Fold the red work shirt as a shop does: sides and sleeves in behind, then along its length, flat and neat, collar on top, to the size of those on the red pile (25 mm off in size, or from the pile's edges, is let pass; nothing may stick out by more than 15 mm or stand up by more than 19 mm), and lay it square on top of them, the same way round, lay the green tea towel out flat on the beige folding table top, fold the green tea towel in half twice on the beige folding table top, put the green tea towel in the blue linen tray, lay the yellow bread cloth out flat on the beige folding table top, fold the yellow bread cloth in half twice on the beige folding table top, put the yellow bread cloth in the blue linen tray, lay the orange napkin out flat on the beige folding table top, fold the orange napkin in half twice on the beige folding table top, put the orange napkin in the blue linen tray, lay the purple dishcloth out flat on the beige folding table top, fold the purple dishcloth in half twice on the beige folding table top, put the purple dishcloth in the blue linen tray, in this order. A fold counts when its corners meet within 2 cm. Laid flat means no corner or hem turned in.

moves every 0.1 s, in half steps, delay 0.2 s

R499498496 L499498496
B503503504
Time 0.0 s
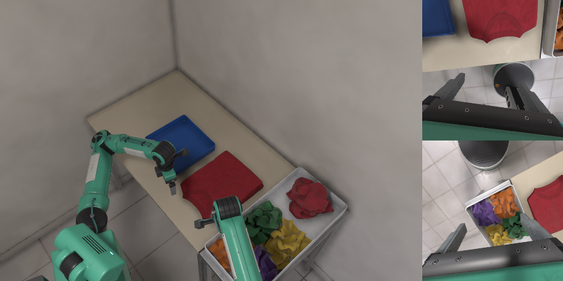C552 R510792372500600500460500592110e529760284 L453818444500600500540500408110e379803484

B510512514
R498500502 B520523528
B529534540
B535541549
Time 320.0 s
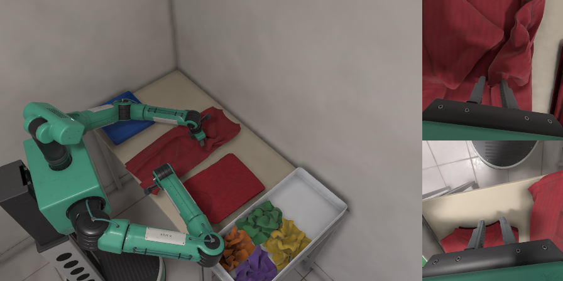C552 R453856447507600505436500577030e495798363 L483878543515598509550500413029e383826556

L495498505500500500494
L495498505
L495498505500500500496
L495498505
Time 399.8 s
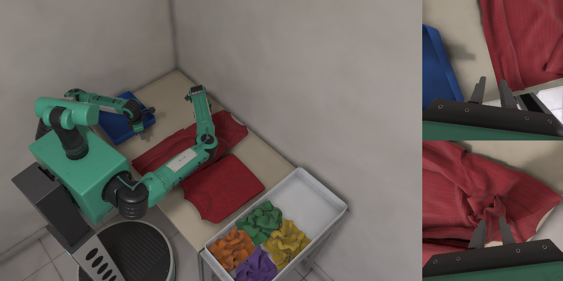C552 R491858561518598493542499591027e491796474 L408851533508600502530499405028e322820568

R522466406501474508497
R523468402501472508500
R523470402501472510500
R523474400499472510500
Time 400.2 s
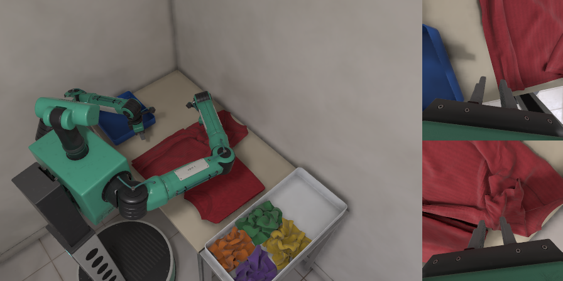C552 R496850540513599497521500598029e511794451 L408851533508600502530499405028e322820568

R520482398499474508500
R516488399499474506500
R516492399499472506500
R514496397497472506500
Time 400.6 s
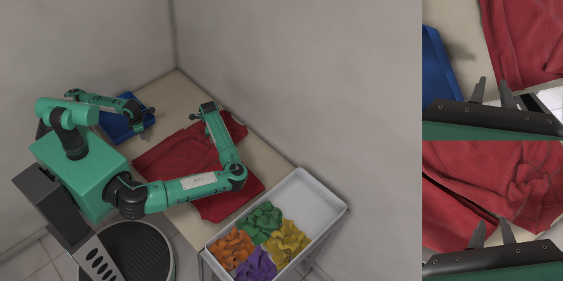C552 R500846522508600500504500600029e519793435 L408851533508600502530499405028e322820568

R514498395497472506500
R514500397497474506500
R515500401499474506500
R512500410499476506500
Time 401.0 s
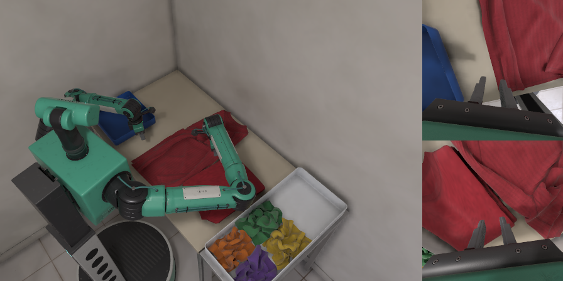C552 R503845498504600500482501598029e526791408 L409851533508600502530500405028e322820568

R508500422499480506500
R505500445499486504500
R504498467498490502500
R500498486
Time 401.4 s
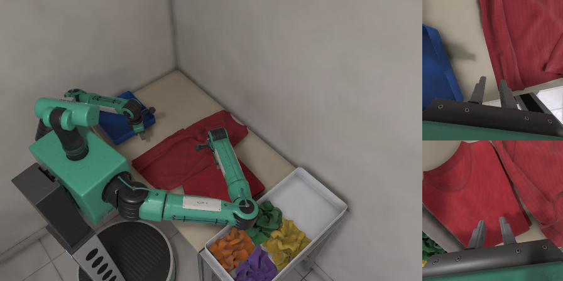C552 R505845483500600500469500595029e527790394 L409851532508600502530500405028e322820568

hold
R498498498
hold
hold
hold
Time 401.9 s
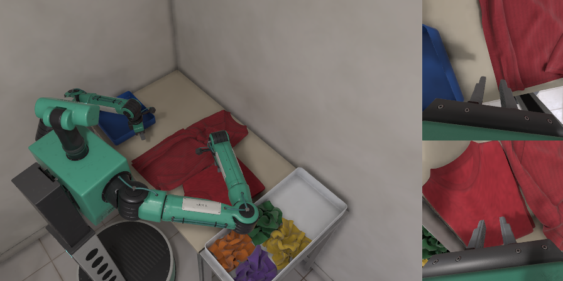C552 R506845480500600500466500594029e527790390 L409851533508600502530500405028e322820568

R498498500
R496498503
hold
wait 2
R490500499 L501498504
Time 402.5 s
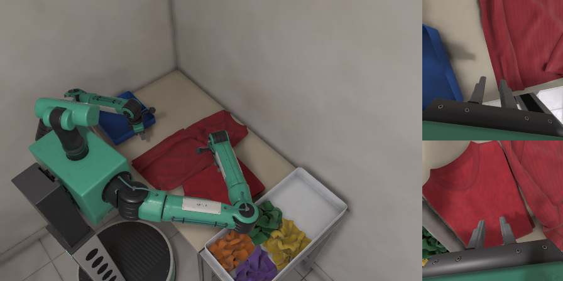C552 R506845481500600500466500594029e527790390 L409851533508600502530500405028e322820568

R476502499500502500500 L506498511502496498500
R454508502500504500500 L513496522501492496500
R434510503500506500505 L518496532501490496504
R416514503500508500500 L524494543503490494500
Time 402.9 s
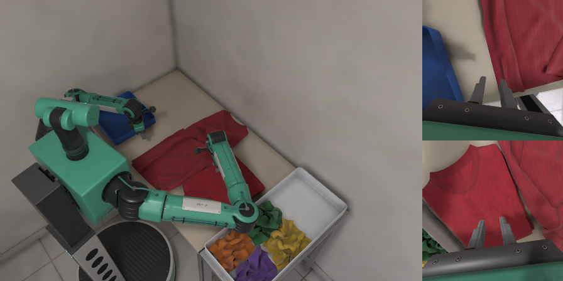C552 R503846481500600500467500594029e527790391 L410851534509600503531500405028e322819568

R406516503500508500497 L529494551503488494497
R399516502500508500500 L529492553503486492500
R400514504500508500500 L529492551505484491500
R400516504500510500500 L531492550505484491500
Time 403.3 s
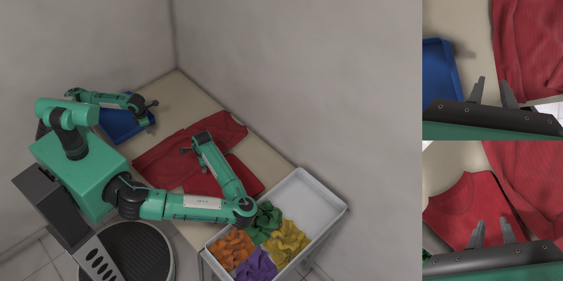C552 R483850482500600500473500596031e526795400 L416850545513599505540500408029e323818568

R404520503500510500500 L535494548505486491500
R406524503500508500500 L537496547505486491500
R410526506500506500500 L538496543505486491500
R410528508500506500500 L542496541507486491500
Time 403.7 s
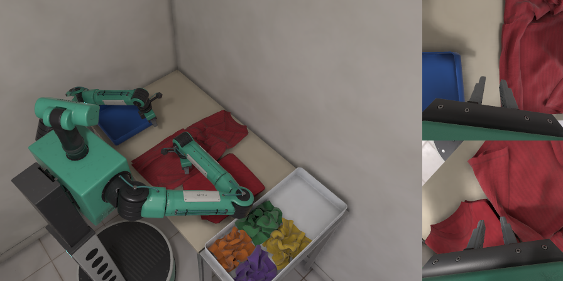C552 R462854483500600499479501598031e523802414 L423849556518598510550500413029e325818569

R412530508500506502500 L544498538507486491500
R416532507 L543498536507488491500
R422534507500504500500 L541498535507488491500
R430538505500506500500 L539498533507486491500
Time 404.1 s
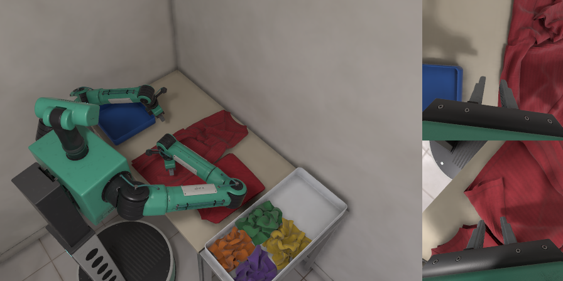C552 R446860485500600499483501598031e519808425 L432849563522596515558500418029e329819569

R444538504 L537498531507486491500
R458540502502502500500 L536496527507488493500e528496500
R472538502 L531496522505490495500
R484536500 L527498519503490495500
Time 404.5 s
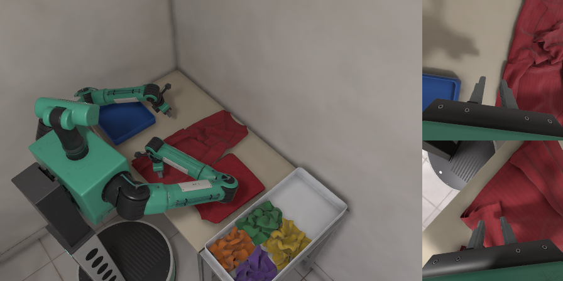C552 R432869487500600499486501599031e510818437 L441849571526594523566500425029e336819568

R494532499 L520498515502490498500
R500522500 L514498510502494498500
R500512500 L507498505502496498500
L502498502
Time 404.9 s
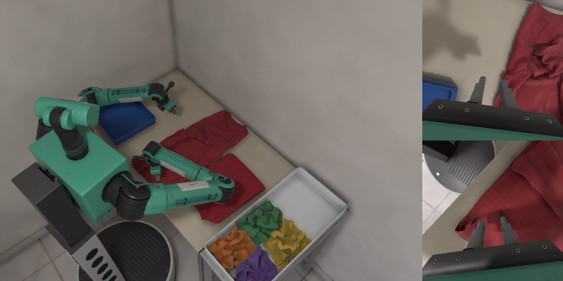C552 R430876487500600500486501599031e508822437 L445848575526593526570500429029e340819568

hold
R500500498
hold
hold
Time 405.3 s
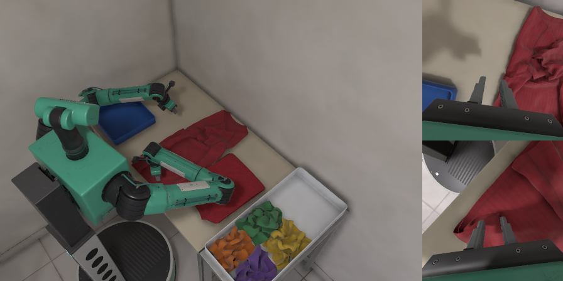C552 R430877487500600500486500599031e508822437 L446849576527593526571500430029e341819568

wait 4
R501502496
R501506496
R500510498
R498510498
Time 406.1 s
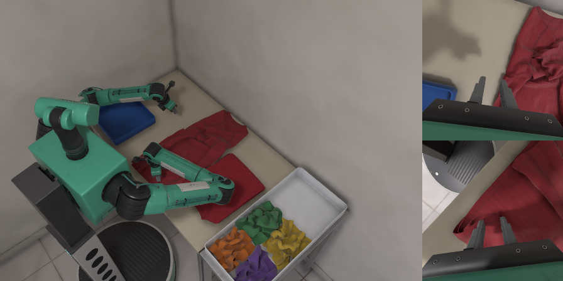C552 R430877487500600500486500599031e508822436 L446849576527593526571500430029e341819568

R498510498
R500510498
R500510498
R500510498
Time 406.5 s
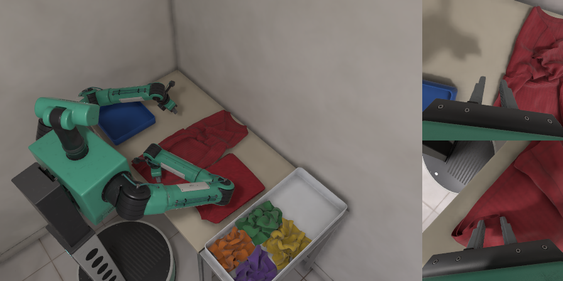C552 R430880487500600500486500599031e507824436 L446849576527593526571500430029e341819568

R500510500
R500510500
R500512498
R500498498
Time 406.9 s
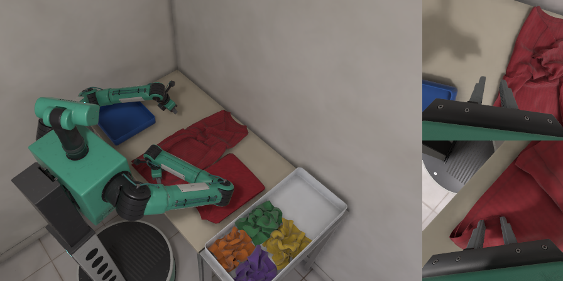C552 R430882487500600500486500599031e507824435 L446849576527593526571500430029e341819568

hold
hold
hold
hold
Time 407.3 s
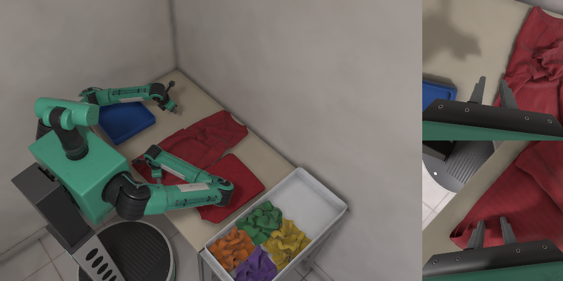C552 R430882487500600500486500599031e507824435 L446849576527593526571500430029e341819568

hold
R498500502500500500494
R497500505500500500490
R497500506500500500493
R499500506500500500490
